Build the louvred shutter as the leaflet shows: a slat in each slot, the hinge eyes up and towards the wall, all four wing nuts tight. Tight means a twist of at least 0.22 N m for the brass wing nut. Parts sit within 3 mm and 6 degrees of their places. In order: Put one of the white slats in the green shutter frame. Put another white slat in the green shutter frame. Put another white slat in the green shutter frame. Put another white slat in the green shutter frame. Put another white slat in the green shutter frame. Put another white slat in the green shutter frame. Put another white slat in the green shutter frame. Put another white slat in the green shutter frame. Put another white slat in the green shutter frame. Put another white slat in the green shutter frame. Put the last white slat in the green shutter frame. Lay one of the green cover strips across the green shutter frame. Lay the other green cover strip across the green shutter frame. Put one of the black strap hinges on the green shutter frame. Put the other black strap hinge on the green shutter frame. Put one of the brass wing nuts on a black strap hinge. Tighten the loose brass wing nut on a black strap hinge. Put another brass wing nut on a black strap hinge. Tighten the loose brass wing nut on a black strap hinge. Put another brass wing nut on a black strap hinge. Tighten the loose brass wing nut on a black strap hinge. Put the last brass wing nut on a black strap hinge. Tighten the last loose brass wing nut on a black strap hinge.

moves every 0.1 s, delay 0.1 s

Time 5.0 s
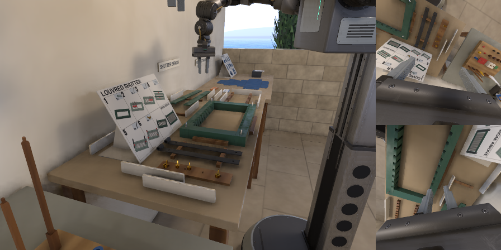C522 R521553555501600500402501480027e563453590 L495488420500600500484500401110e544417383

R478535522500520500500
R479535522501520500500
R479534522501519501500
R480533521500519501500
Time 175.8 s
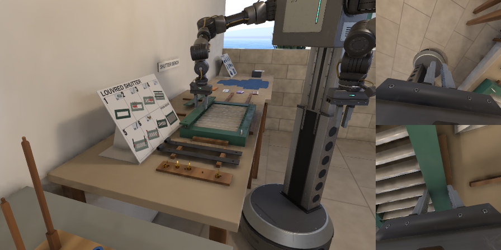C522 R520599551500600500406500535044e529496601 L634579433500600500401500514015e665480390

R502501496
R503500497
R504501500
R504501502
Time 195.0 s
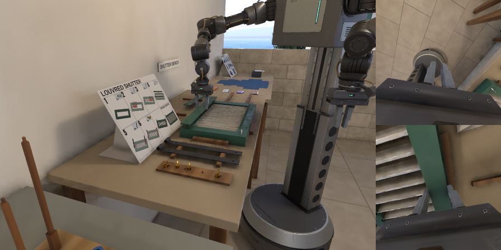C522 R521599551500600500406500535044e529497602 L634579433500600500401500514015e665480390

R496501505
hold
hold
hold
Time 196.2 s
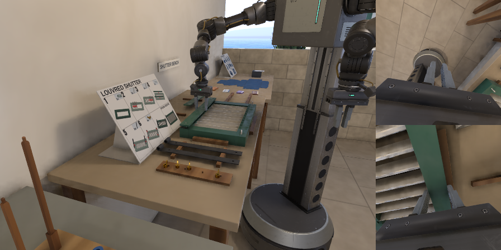C522 R521602553500600500406500535044e530498603 L634579433500600500401500514015e665480390

R500506502
R500505502
hold
hold
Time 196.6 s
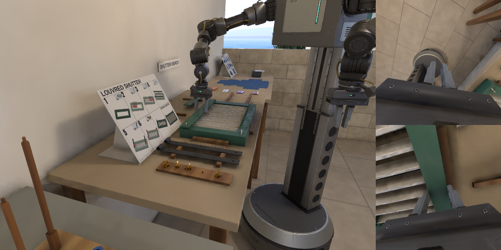C522 R520604553500600500406500535044e530500602 L634579433500600500401500514015e665480390

hold
R501501502500500500514
R501501502500500500510
hold
hold
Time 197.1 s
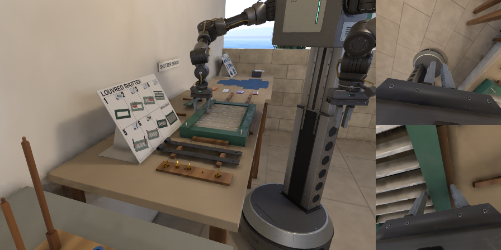C522 R521604553500600500406500535058e530500603 L634579433500600500401500514015e665480390

R500496499
R499484500
R498472505
R495467521
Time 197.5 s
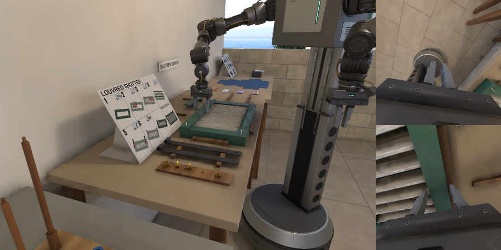C522 R521602553500600500406500535054e530499603 L634579433500600500401500514015e665480390

R492470536
R489476549499500500500
R487482554499500500512
R487485556499500500500
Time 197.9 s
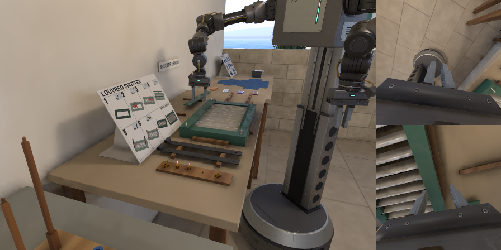C522 R518590565500600500406500535054e529490617 L634579433500600500401500514015e665480390

R488486554499500500500
R490486555499500500500
R490487556499501500500
R490489555e518487540
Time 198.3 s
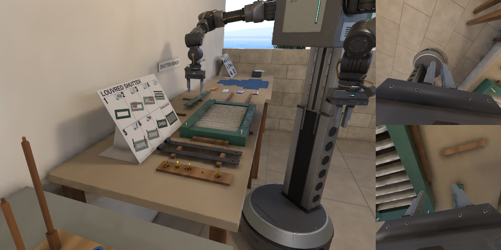C522 R512584588499600498406500535066e534484638 L634579433500600500401500514015e665480390

R489490552499500500500e517487534
R489491543
R492493533
R494494522
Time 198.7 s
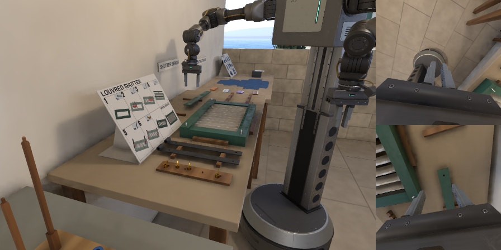C522 R508580609499600496406501535066e541480653 L634579433500600500401500514015e665480390

R496496514500500500500
R499498507
R500500502
hold
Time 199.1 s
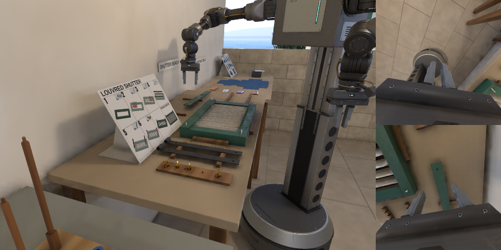C522 R506578615499600496406501535066e543478656 L634579433500600500401500514015e665480390

hold
hold
R503506509
R507512521
R513520536
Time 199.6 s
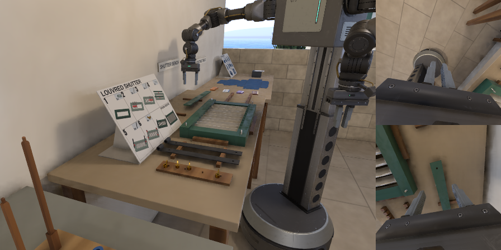C522 R507580617499600496406501535066e544479657 L634579433500600500401500514015e665480390

R517524544499500501500
R520527548
R520527547
R518525545
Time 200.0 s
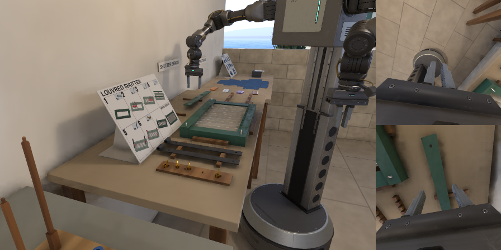C522 R513590635499600496406501535066e551482666 L634579433500600500401500514015e665480390

R516523545
R515525547
R514528545
R512532536
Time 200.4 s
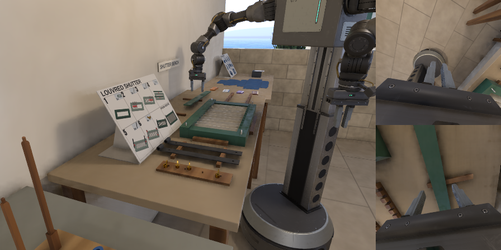C522 R520600653499600495406501535066e558484673 L634579433500600500401500514015e665480390

R508533524
R504527512
R502518504
R500508500
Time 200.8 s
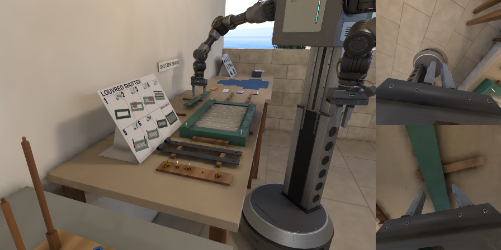C522 R522612662499600495406501535066e559490672 L634579433500600500401500514015e665480390

hold
hold
R500500500500500500460
R500500500500500500460
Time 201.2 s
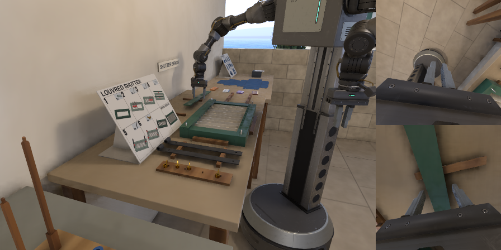C522 R523613662499600495406500535066e558492671 L634579433500600500401500514015e665480390

R500500500500500500460
R500500500500500500460
R500500500500500500460
R500500500500500500490
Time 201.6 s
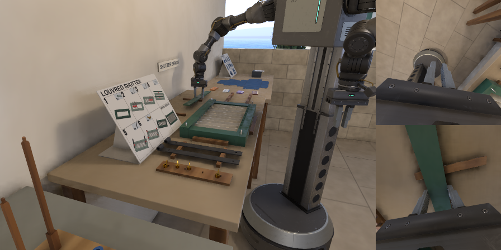C522 R522613662499600495406501535044e559492671 L634579433500600500401500514015e665480390

R500500500500500500490
R500500500500500500490
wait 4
R500486499
R502471497
R508463484
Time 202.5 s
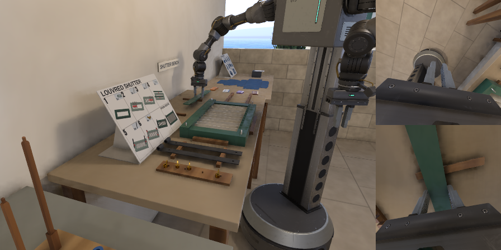C522 R522610662499600496406500535044e559491672 L634579433500600500401500514015e665480390

R516465468500500500500
R520474456
R521483451e497493499
R522488447500500499500
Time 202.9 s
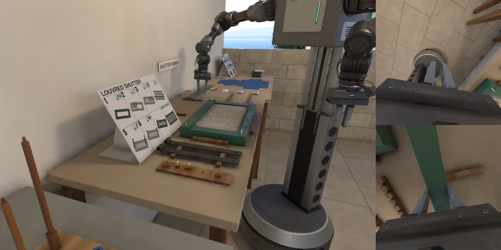C522 R529597649498600496406500535044e564483677 L634579433500600500401500514015e665480390

R522488445
R524489445501500499500
R524490445
R524493445
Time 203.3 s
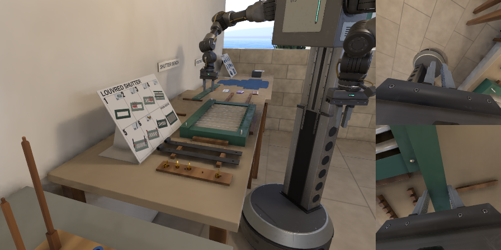C522 R538593627499600497407500536044e559483673 L634579433500600500401500514015e665480390

R523495446e471509468
R522496446
R522496446
R523496445501499500500
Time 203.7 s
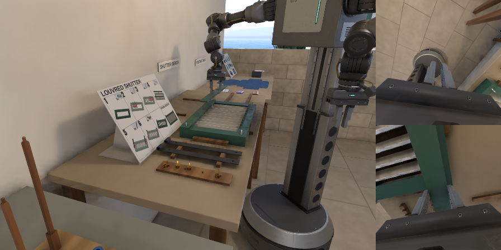C522 R547591606499600497407500536044e548487661 L634579433500600500401500514015e665480390

R523497445
R524497444e470513433
R524497445500500499500e475510430
R525498445e481510424
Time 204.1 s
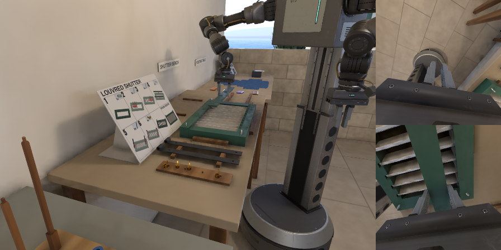C522 R557590583499600498406500535044e535493638 L634579433500600500401500514015e665480390

R525499445501500499500
R525502445
R525504445
R525505445e505505424
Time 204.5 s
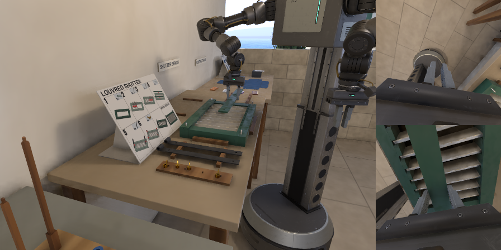C522 R567590561500600499406500535044e530497607 L634579433500600500401500514015e665480390

R523504446e510498425
R522503447e513496432
R520503449500500500500e517502443
R516507459
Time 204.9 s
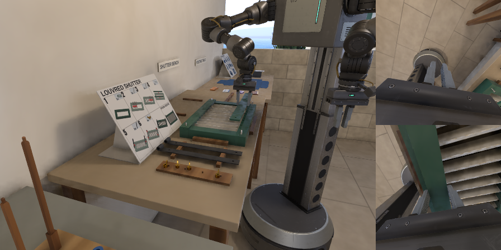C522 R577592540500600499406500535044e533498578 L634579433500600500401500514015e665480390

R512513472
R506515486
R502512496500500500500
R499507500
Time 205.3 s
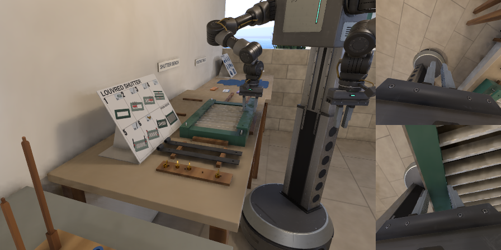C522 R581597529500600500406500535044e539502566 L634579433500600500401500514015e665480390

hold
R500500500
hold
hold
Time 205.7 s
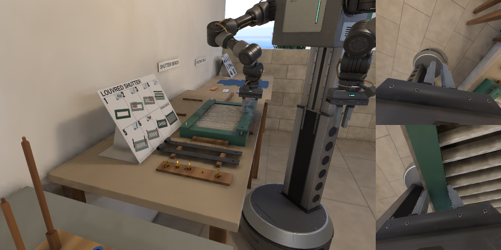C522 R581598529500600500406500535044e539503566 L634579433500600500401500514015e665480390

hold
R500501501
R499503501
R498505501
R498505501
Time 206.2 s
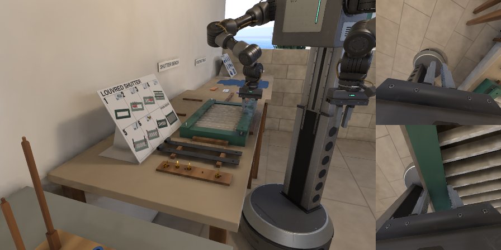C522 R580599530500600500406500535044e540504566 L634579433500600500401500514015e665480390

R499505500
R500500500
hold
hold
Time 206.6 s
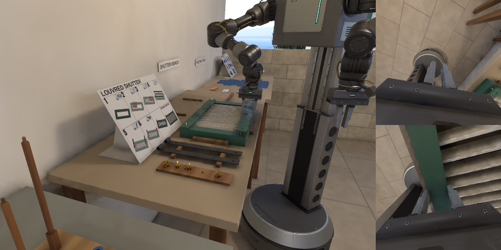C522 R580599530500600500406500535044e540504566 L634579433500600500401500514015e665480390

hold
hold
hold
R498500500
R497500501
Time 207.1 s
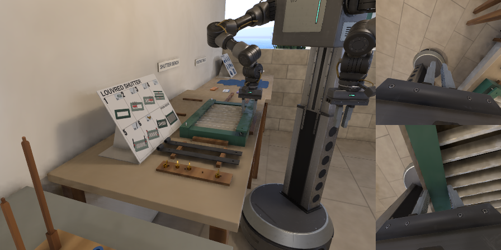C522 R580599530500600500406500535044e540504566 L634579433500600500401500514015e665480390

R496501501
R498501500
R499501499
R500501498
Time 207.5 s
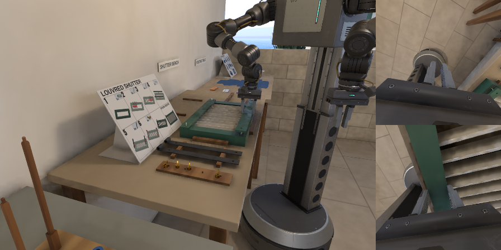C522 R580599530500600500406500535044e539504567 L634579433500600500401500514015e665480390

R501501498
R502501499
hold
R502501501
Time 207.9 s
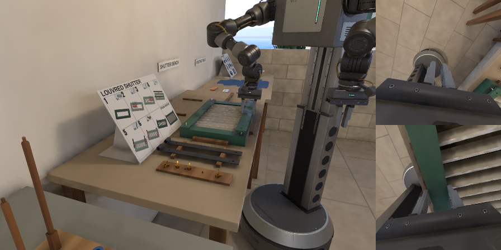C522 R580599530500600500406500535044e539504566 L634579433500600500401500514015e665480390

R501500502
R499500503
R497500502
R497501500
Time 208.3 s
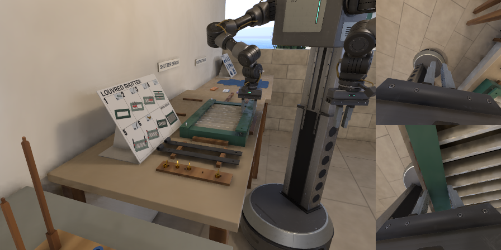C522 R580600530500600500406500535044e539504567 L634579433500600500401500514015e665480390

R496502499
R496501497
R497501497
R499500496
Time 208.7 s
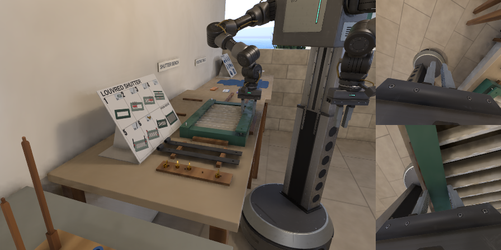C522 R580600530501600500406501535044e539505567 L634579433500600500401500514015e665480390

R500501496
hold
R500500496
hold
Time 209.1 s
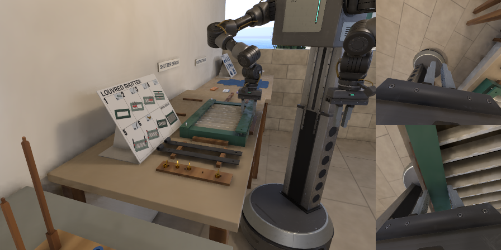C522 R580600530500600501406500535044e540505566 L634579433500600500401500514015e665480390

hold
R500500497
R500502497
R500504498
R499506499
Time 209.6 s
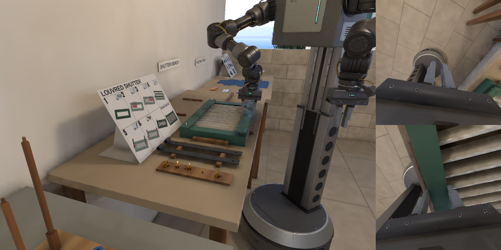C522 R580601530500600500406500535044e540505566 L634579433500600500401500514015e665480390

R498506499
R498506500
R498506500
R499507501
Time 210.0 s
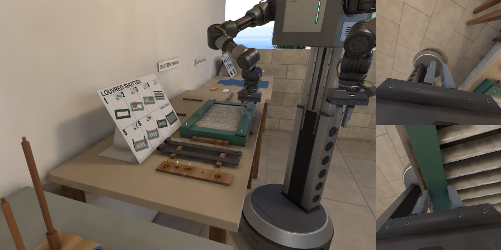C522 R580603530500600501406500535044e540507567 L634579433500600500401500514015e665480390

R499506501
hold
hold
R500500500500500500500
hold
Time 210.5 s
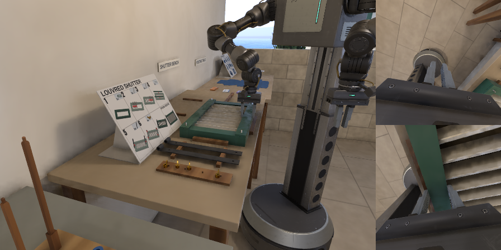C522 R580605530501600500406501535044e540508568 L634579433500600500401500514015e665480390

hold
hold
R500500500500500500514 L496499488500505500500
R499499500500500500510 L490500474500510500500
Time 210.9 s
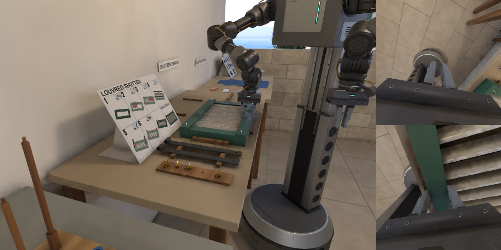C522 R580605530501600500406501535044e540508568 L634579433500600500401500515015e665480390

R499491501500501501500 L485501457500515500500
R497481503 L482501447500518500535
R492472510500502500500 L481501442500520500500
R486467519500504500500 L481500444500521500500
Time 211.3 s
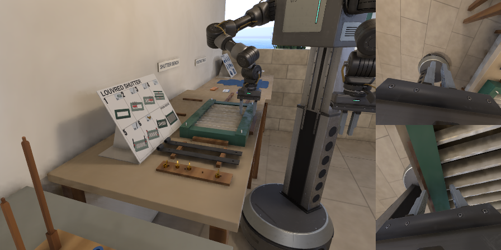C522 R579600531500600500407500536054e539505568 L628580415501600500407500536015e671478389

R479470530500507500500 L480500445500521501500e495495500
R473475537500508500500 L480500444499521501500e490494500
R471479539500509500500 L480499445499521500500
R473481536501509500500 L480497447499521500500
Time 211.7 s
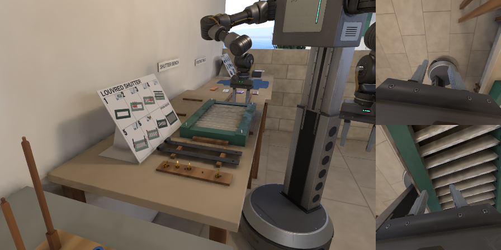C522 R570588543500600499410500544054e532496580 L620580392500600501421500561050e671475389

R476482531501508499500 L480498446500521500500
R479484526500506499500 L481500445500521501500
R484488520500505500500 L482501444499520500500
R490493514 L484502447499519500500
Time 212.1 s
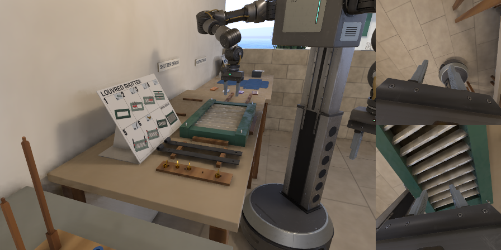C522 R560581555500600499415501553054e528488598 L612579370500600501442499581050e661475390

R495496507 L487500459499515500500
L490499472499511500500e475512509
L495499486
hold
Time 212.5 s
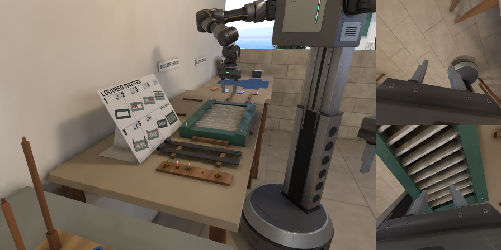C522 R558580557500600500416500555054e527486603 L607579355501600501458500591050e647479393

R501500501
hold
hold
hold
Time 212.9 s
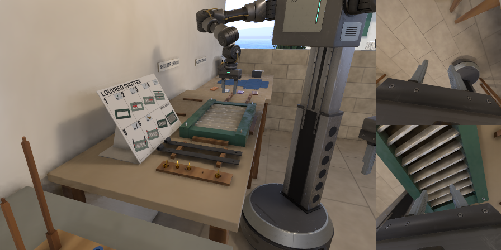C522 R559580558500600500416500555054e527486603 L608579354501600500459500591050e645480394

R500500500500501500500
B500500494
B500500484
B500500472
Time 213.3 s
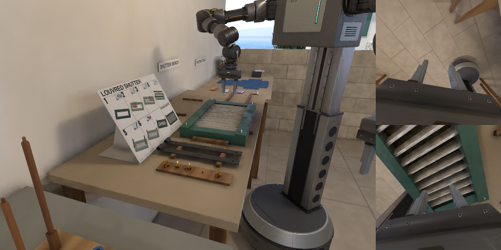C522 R559579559500600500418500557054e527486604 L605579355501600500460500591050e645480394

L498499502500501500500 B500500461
R499501502 B500500450
L498499502 B500500442
R500500502 B500500435
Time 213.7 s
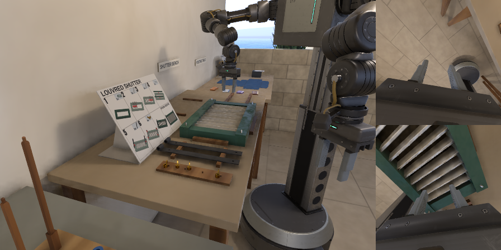C522 R560580572500600500425500567054e534486619 L580579364500600500473500596050e627480397

L500499501 B500500429
L500499501 B500500426
R501500501 B500500424
B500500423
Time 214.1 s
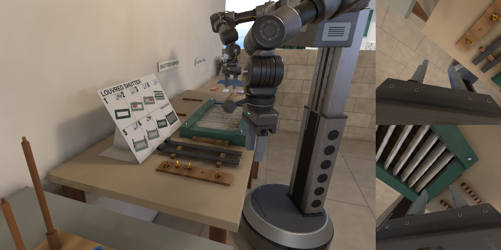C522 R568580594500600500442500581054e552486645 L541579387501600500494500600050e595480409

L500500500 B500500423
B500500426
B500500433
B499500438
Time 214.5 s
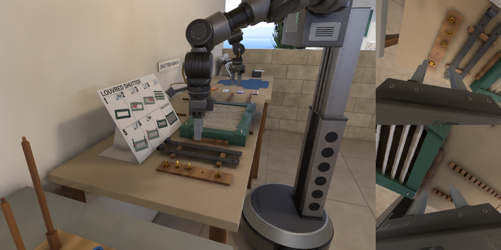C522 R580580615500600500462500592054e577486668 L507579419501600500517500599050e564480428

B499500447
R500499499 B500500456
L501500498 B500500466
R499500499 B500500477
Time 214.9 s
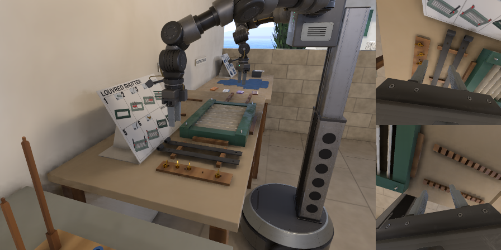C522 R592580627500600500477500597054e598486681 L489579445501600500532500595050e545480447

L501500498 B500500488
R499500498 L501500498
L501500498
hold
